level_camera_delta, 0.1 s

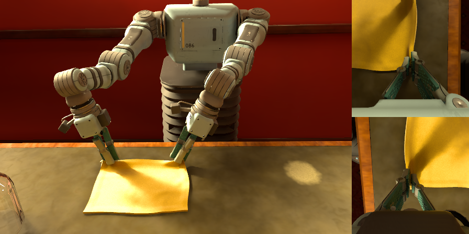R -194 457 674, 29 96 0, 1 0 -100, 4. L 0 457 673, -44 90 -3, -1 2 100, 3. Camera 1271, -1 45 89, 100 2 0

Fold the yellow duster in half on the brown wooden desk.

R500484496498500500502 L500484495498500500501
